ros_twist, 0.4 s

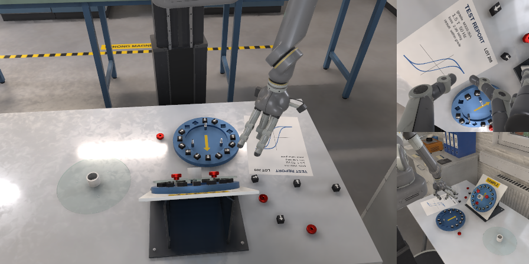R 416 212 824, 5 -6 -100, 68 -73 8, 29, tips 0 -27 176, 30 124 157, 0 25 178, -30 125 157. Base. Camera 1176 -184 1600, -71 15 -69, 20 98 1

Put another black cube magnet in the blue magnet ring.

twist: {linear: {x: 0.052, y: 0.041, z: -0.002}, angular: {x: -0.01, y: 0.00, z: 0.65}}
gripper: {position: 0.029}
thumb: {thumb_x: 0.000, thumb_y: 0.000, thumb_z: 0.000}
index: {index_x: 0.000, index_y: 0.000, index_z: 0.000}
middle: {middle_x: 0.000, middle_y: 0.000, middle_z: 0.000}
ring: {ring_x: 0.000, ring_y: 0.000, ring_z: 0.000}
cmd_vel: {linear: {x: 0.000, y: 0.000}, angular: {z: 0.000}}
